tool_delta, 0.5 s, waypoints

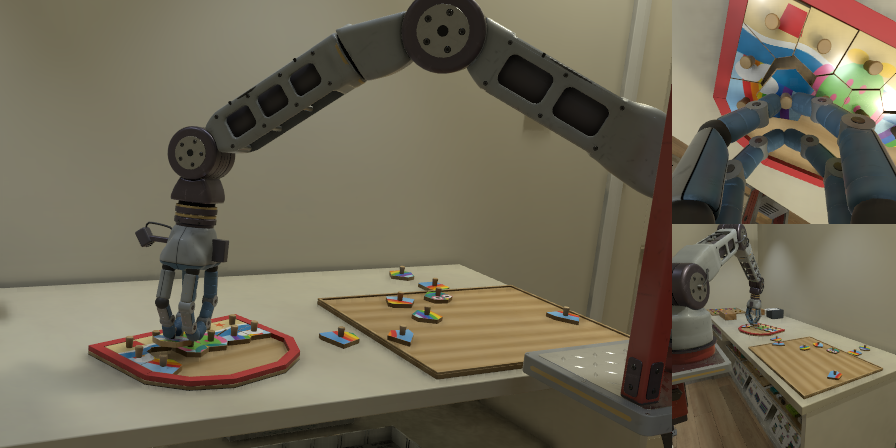R -179 423 1228, -2 99 -13, 31 13 94, 6, tips 18 -9 147, 18 14 147, -18 5 146, -18 -6 146. Camera 478, 2 20 98, 100 -9 0

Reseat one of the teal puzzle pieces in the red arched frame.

R506500496485502491494t500512495i500482492m500487494r500513494
